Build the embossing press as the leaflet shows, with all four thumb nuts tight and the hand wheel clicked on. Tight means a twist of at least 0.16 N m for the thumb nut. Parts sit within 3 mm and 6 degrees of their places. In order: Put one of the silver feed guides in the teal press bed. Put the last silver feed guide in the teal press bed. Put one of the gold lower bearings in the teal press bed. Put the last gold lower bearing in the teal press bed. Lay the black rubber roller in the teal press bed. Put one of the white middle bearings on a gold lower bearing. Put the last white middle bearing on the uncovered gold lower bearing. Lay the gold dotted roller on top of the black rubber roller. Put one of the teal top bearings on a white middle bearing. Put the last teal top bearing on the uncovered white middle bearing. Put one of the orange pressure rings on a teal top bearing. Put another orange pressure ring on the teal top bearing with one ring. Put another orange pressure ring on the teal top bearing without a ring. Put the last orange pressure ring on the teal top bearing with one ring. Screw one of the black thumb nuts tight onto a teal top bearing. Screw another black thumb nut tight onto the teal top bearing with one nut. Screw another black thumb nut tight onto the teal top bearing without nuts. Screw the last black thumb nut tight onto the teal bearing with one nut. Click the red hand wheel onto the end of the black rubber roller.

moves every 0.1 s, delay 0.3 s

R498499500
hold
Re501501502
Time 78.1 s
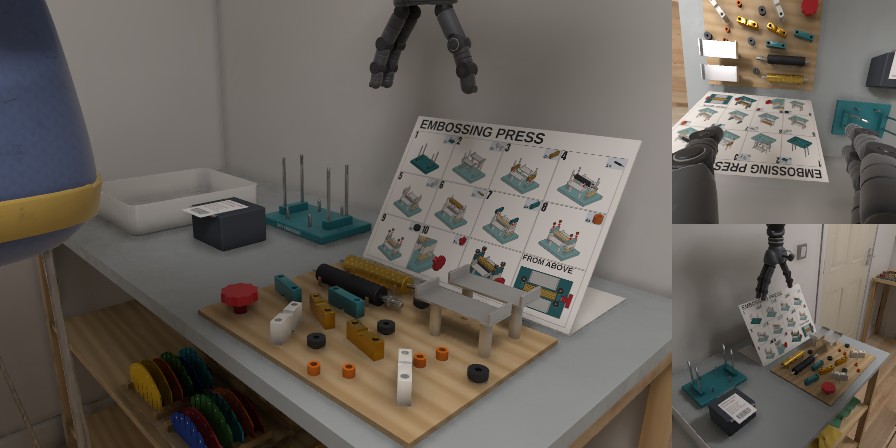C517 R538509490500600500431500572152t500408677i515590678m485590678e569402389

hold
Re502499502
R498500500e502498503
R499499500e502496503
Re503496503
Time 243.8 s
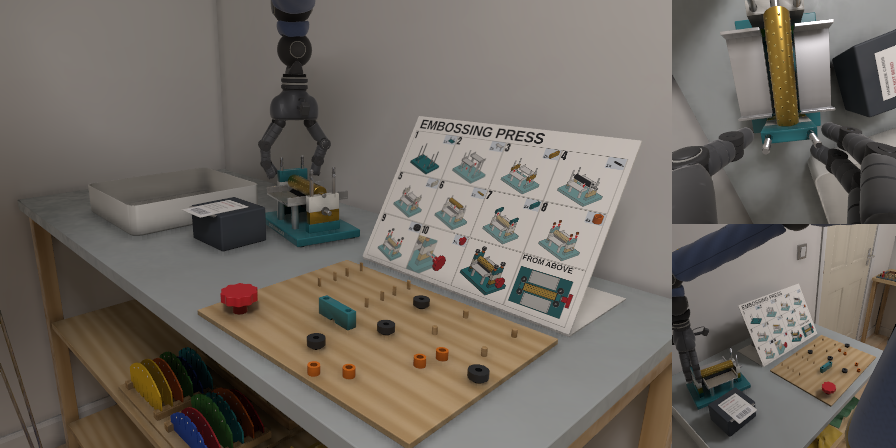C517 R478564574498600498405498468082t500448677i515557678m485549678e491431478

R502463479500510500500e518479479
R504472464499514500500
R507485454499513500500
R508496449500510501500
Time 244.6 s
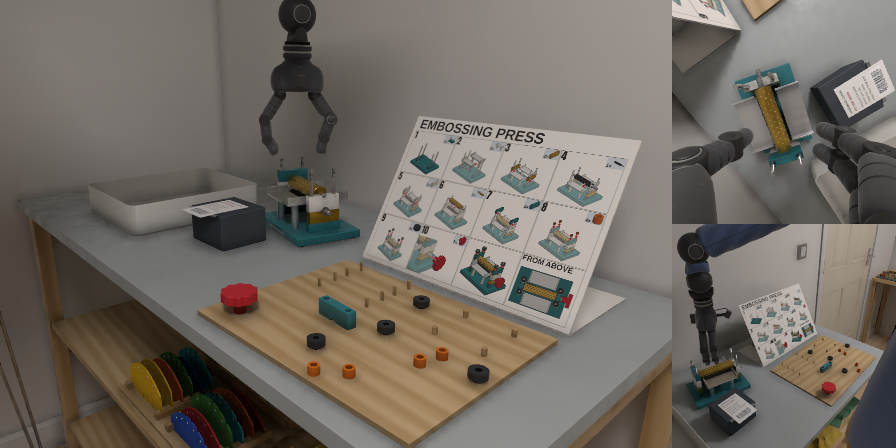C517 R482547548499600499400499493080t500448677i515551678m485550678e509422451

R507505448499510500500e515505453
R507505448500510501500e513505453
R507507448500510501500
R507505448499510500500
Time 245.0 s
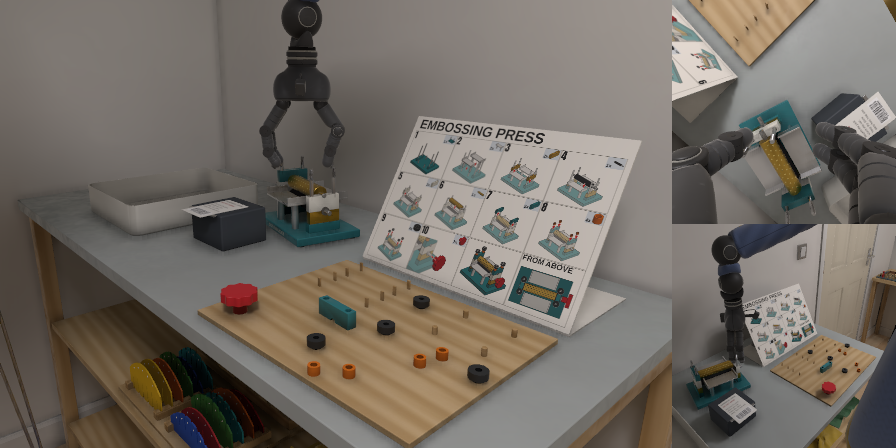C517 R487550521499600500400499510080t500448677i515551678m485550678e517423430

R507505448499510500500
R507505449499510500500
R508505448499510500500e503503450
R507505448500510500500e501500449
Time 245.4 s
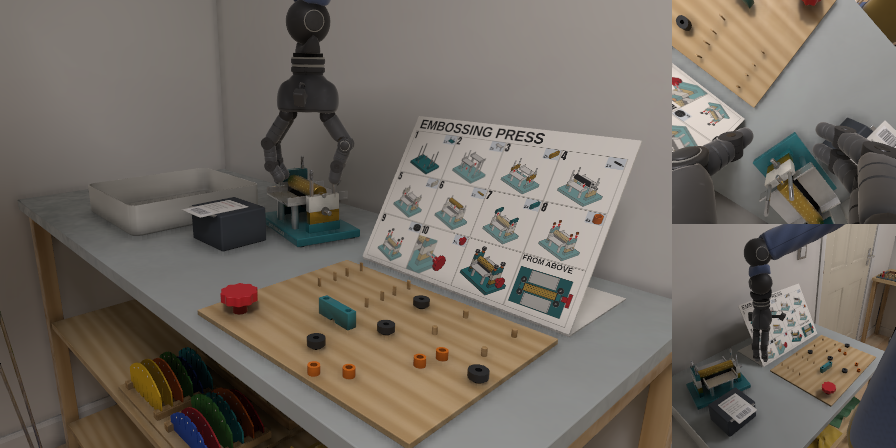C517 R491553498499600500403499525080t500448677i515551678m485550678e521425407

R507505448500510500500
R507505449500510500500
R507506448499510500500
R507507448499509500500e492502449
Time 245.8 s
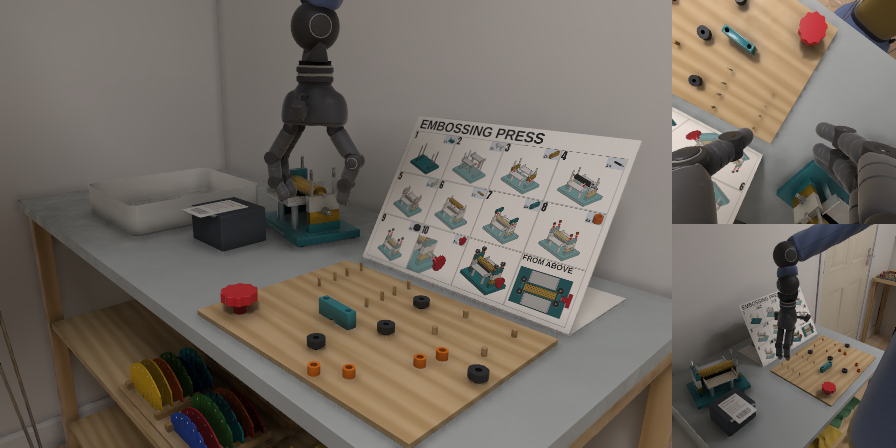C517 R495556475499600500408499540080t500448677i515551678m485550678e522426383

R508508449499509499500e491499449
R507512451500510499500e488503450
R506518454500511500500e487506454
R505525461500511500500
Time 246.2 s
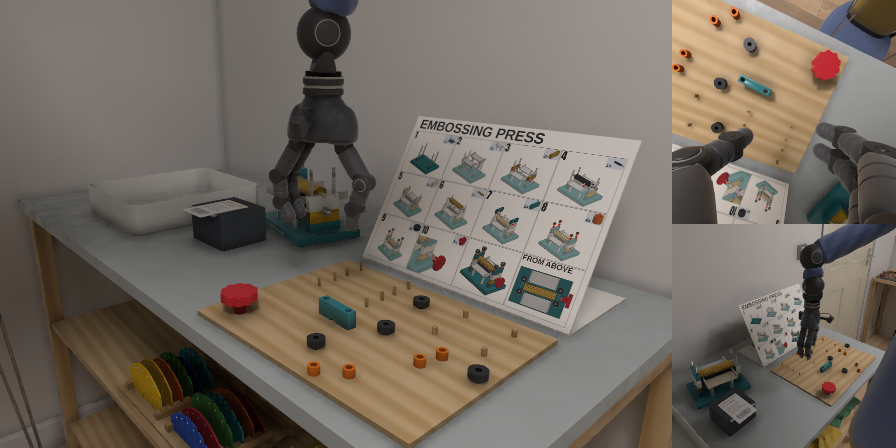C517 R498560454499600500414500552080t500448677i515551678m485550678e519426360

R502533476500510500500
R501531490500508499500
R500516498
hold
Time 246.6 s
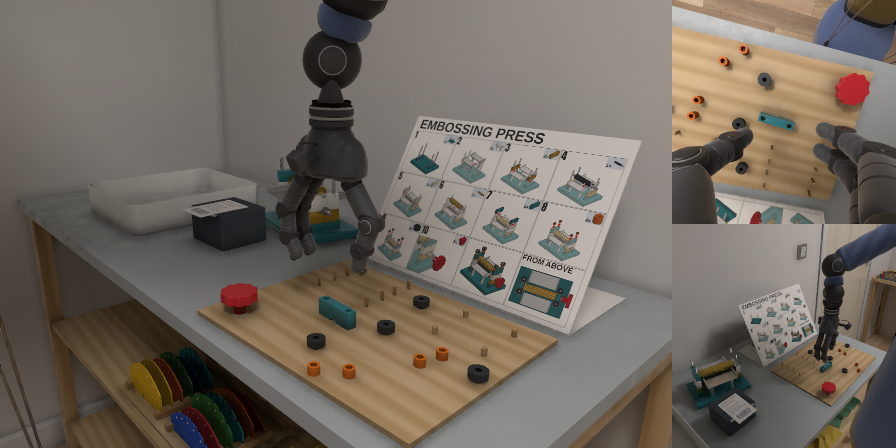C517 R501571438499600500424499565080t500448677i515551678m485550678e514431346

R498498500500500500500
hold
R498498500
hold
